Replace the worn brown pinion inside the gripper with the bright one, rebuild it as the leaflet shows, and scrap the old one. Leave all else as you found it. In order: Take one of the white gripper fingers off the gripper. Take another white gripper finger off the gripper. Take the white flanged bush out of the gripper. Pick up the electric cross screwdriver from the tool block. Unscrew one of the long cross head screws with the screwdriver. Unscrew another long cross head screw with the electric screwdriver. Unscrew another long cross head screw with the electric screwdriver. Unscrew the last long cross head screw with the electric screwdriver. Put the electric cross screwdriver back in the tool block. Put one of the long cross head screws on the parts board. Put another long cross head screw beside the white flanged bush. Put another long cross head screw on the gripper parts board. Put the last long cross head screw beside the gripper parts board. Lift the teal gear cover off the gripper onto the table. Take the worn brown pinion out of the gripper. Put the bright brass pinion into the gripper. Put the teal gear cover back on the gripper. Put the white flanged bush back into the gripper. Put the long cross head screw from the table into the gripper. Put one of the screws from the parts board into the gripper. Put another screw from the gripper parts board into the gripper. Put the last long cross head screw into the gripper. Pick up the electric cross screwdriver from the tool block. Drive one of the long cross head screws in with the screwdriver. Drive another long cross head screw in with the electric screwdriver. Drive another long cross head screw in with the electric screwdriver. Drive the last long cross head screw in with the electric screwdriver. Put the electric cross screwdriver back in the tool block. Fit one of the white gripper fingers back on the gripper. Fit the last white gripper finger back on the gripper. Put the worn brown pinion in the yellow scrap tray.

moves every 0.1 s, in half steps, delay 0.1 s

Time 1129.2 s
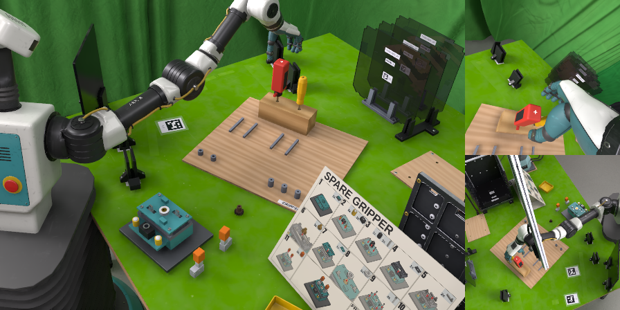C541 R545703614502600503576497565079t515500624i521594625m504594625r488594621l473592608e469695556

R498496496
hold
hold
hold
R495496497 B495507500
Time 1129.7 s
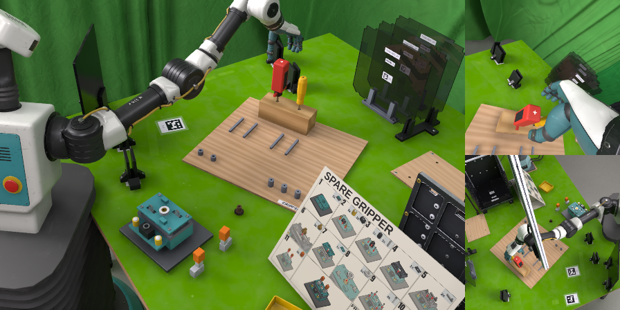C541 R545703614502600503576497565079t515500624i521594625m504594625r488594621l473592608e469694556

B485518499
B476528499
B473532499
B475531499
R499506497 B483522499
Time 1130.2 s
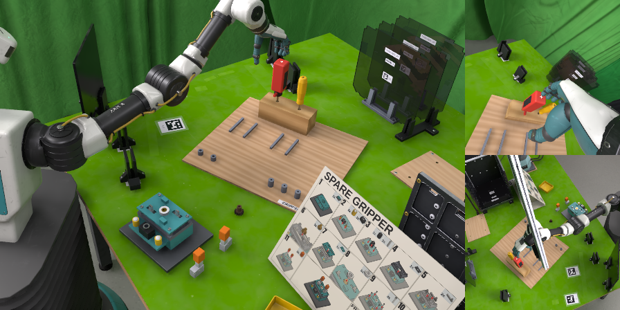C541 R532702604502600503576496565079t515500624i521594625m504594625r488594621l473592608e458695549

hold
hold
R507504504
hold
hold
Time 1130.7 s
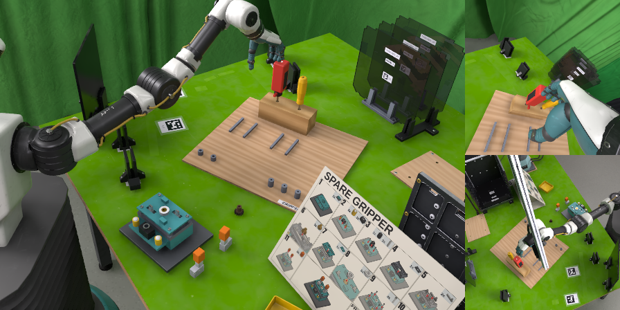C541 R530705602501600502576497565079t515500624i521594625m504594625r488594621l473592608e453694545

hold
hold
hold
hold
hold
